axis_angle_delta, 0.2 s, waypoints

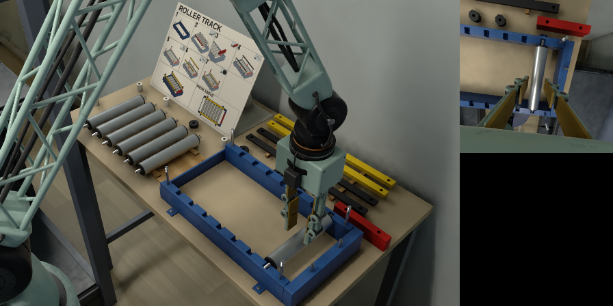R 606 -239 103, 0 0 -100, 0 -100 0, 46. Camera -42 -694 990, 52 55 -65, 73 -68 0

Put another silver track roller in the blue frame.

position: 0.0 2.8 1.7; gripper: 4.3
